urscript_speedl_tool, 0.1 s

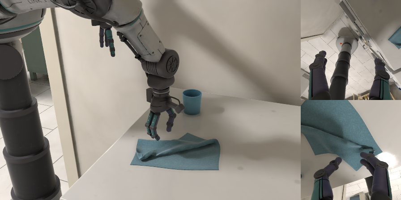R 13 399 660, 0 100 0, -72 0 -69, 33, tips 0 -22 96, 8 22 97, -8 22 97. L -127 261 885, 0 100 0, 35 0 -94, 83, tips 0 50 96, 8 -49 97, -8 -49 97. Camera 456, -2 43 90, 100 4 0

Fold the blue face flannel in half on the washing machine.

speedl(in_tool([0.044, -0.196, 0.018, -0.01, 0.00, -1.11]), a=5) # right
rq_move(153) # right
set_thumb([0.000, 0.000, 0.000]) # right
set_index([0.000, 0.000, 0.000]) # right
set_middle([0.000, 0.000, 0.000]) # right
speedl(in_tool([0.000, 0.000, 0.000, 0.00, 0.00, 0.00]), a=5) # left
rq_move(0) # left
set_thumb([0.000, 0.000, 0.000]) # left
set_index([0.000, 0.000, 0.000]) # left
set_middle([0.000, 0.000, 0.000]) # left
